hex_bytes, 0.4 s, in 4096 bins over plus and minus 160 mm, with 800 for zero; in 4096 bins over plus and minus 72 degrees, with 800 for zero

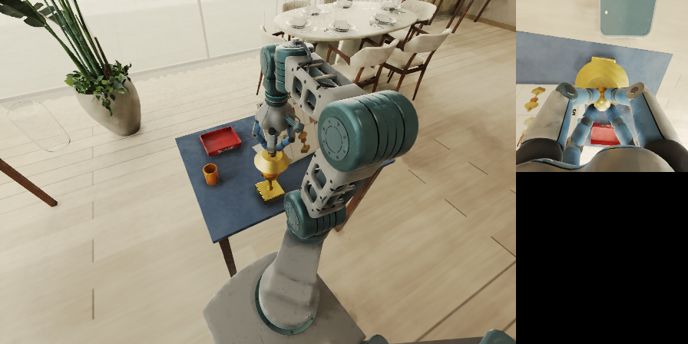R 47 475 506, 0 100 0, -98 0 19, 19, tips 0 -18 157, 18 0 157, 0 20 157, -19 0 156. Base. Camera 743, 0 77 64, 100 0 0

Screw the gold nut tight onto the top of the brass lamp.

800800800803804CE8F9A800800800800800800800800800800800800800800800
